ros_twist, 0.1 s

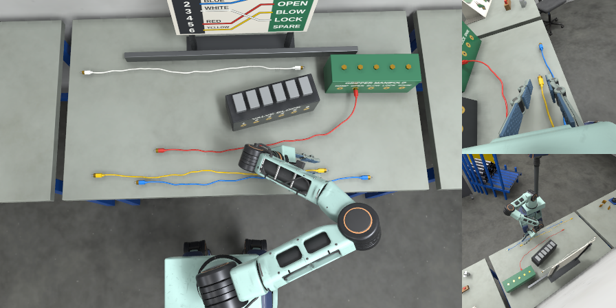R 367 -306 68, -1 -76 -65, -100 1 1, 36. Base. Camera 153 -28 1352, 20 -1 -98, -3 -100 0

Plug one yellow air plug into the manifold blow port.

twist: {linear: {x: -0.004, y: -0.069, z: -0.070}, angular: {x: 0.07, y: 0.00, z: -0.01}}
gripper: {position: 0.028}
cmd_vel: {linear: {x: 0.000, y: 0.000}, angular: {z: 0.00}}
